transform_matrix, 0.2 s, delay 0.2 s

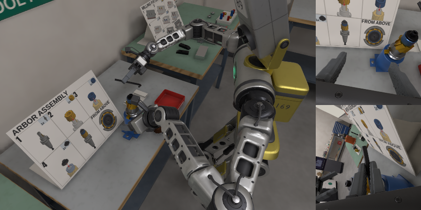R 569 -11 1026, 38 86 -34, 48 -50 -72, 8. L 458 219 1032, 69 -34 -64, -45 -90 0, 80. Base. Camera 241 727 1642, 16 -70 -70, -97 -23 1
right matrix: 0.789 0.480 0.384 0.569 -0.117 -0.496 0.861 -0.011 0.603 -0.724 -0.335 1.026; gripper: 0.008
left matrix: 0.571 -0.445 0.690 0.458 -0.286 -0.895 -0.341 0.219 0.769 -0.003 -0.639 1.032; gripper: 0.080
base: 0.000 0.000 0.000

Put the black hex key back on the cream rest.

right matrix: 0.712 0.647 0.271 0.564 0.164 -0.529 0.833 -0.041 0.682 -0.549 -0.483 0.979; gripper: 0.000
left matrix: 0.606 -0.311 0.732 0.450 -0.200 -0.950 -0.238 0.248 0.770 -0.002 -0.638 1.015
